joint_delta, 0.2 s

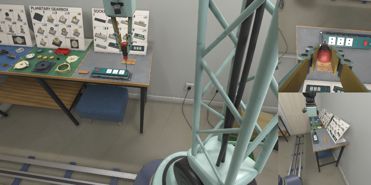R joints -5 18 108 0 54 35, 675 59 217, 0 0 -100, 49 87 0, 31. Torso joints 18. Base. Camera 52 186 591, 61 -20 -77, -32 -95 0

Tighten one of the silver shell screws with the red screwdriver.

R500500502501498709491 B500500500
